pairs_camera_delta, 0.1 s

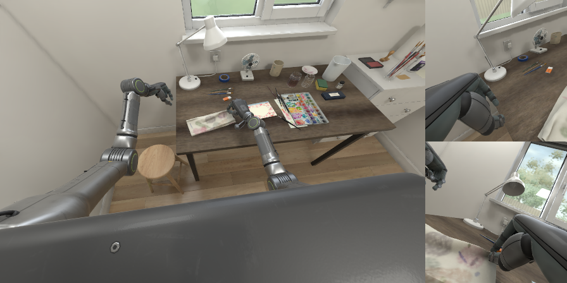R 104 -211 919, -40 -9 91, -23 -95 -19, 0, tips 18 43 149, 20 59 149, 8 54 74, -12 52 66, -26 50 60. L -252 -245 849, 34 44 83, -5 89 -46, 11, tips 18 -35 148, 18 -76 149, 7 -52 89, -12 -48 78, -25 -47 70. Camera 728, 0 -52 -86

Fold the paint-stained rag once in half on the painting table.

R: position x=-1 y=-5 z=+0 thumb thumb_x=+2 thumb_y=+21 thumb_z=-7 index index_x=+4 index_y=-20 index_z=-8 middle middle_x=+0 middle_y=+0 middle_z=+0 ring ring_x=+0 ring_y=+0 ring_z=+0 little little_x=+1 little_y=+0 little_z=+0 | L: grip=+1 thumb thumb_x=+0 thumb_y=+0 thumb_z=+0 index index_x=+0 index_y=-1 index_z=+0 middle middle_x=+0 middle_y=+0 middle_z=-1 little little_x=+0 little_y=+0 little_z=+0
